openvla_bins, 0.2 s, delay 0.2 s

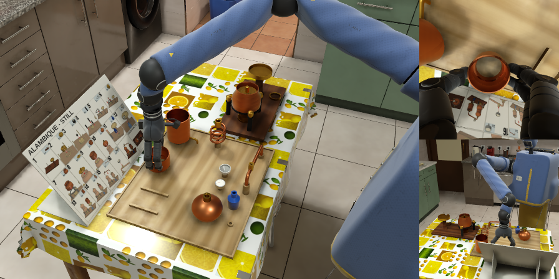R -180 55 1410, 0 74 67, -8 67 -74, 76, tips 0 -51 177, 15 47 178, -15 47 178. Base. Camera 1046, 0 -74 -67

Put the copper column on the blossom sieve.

128 119 119 128 128 128 103 128 128 128 128 128 128 128 128 128 128 128 128
